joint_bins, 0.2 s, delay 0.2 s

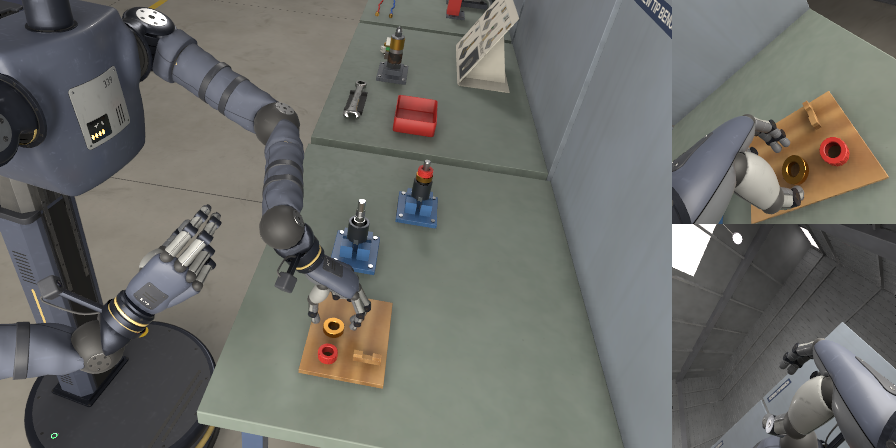R joints 19 73 -49 117 -127 -58 -108, 429 -204 304, 10 95 30, 68 -28 67, 62, tips 15 8 124, 23 85 125, 6 85 125, -10 40 66, -22 39 59. L joints 70 -2 -84 67 32 -85 87, 616 -70 42, 0 0 -100, -96 -28 0, 54, tips 15 -12 124, 24 -81 125, 6 -82 125, -10 -40 66, -22 -39 60. Torso joints 727. Base. Camera 774 -728 797, -20 76 -62, 94 32 8

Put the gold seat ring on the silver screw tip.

128 128 128 128 128 128 128 165 128 128 128 128 128 128 128 128 128 128 128 128 128 128 128 127 128 128 127 127 129 128 52 128 125 128 128 131 128 128 131 128 128 128 128 128 128 128 128 128 128 128
